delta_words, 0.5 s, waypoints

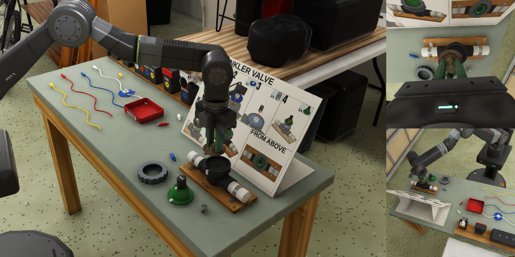R 59 637 892, 0 100 0, 67 0 -74, 23. Camera 770, 0 55 84, 100 0 0

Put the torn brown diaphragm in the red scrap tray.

R left 79 down 5 away 127 ccw 33 close 5
